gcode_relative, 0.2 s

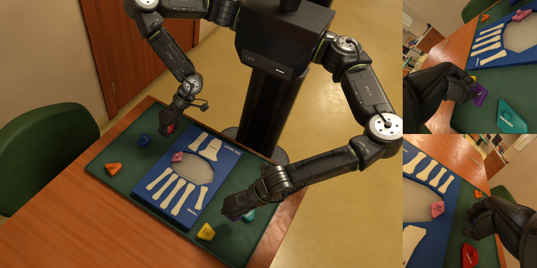R 448 -178 77, 3 1 -100, 94 -34 2, 18, tips 13 24 104, 20 55 105, 6 55 105, -8 34 56, -18 33 50. L 589 152 80, 0 2 -100, -65 76 2, 4, tips 13 -31 104, 20 -49 106, 5 -46 105, -8 -34 49, -18 -33 45. Base. Camera 1008 244 948, -55 -29 -78, -54 84 6

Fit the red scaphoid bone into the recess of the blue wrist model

T1 G91 G1 X-23.0 Y-27.7 Z-4.2 A-0.2 B0.8 C9.8 S17.6
T2 G91 G1 X-24.3 Y-41.2 Z0.1 A0.3 B0.3 C14.8 S0.0
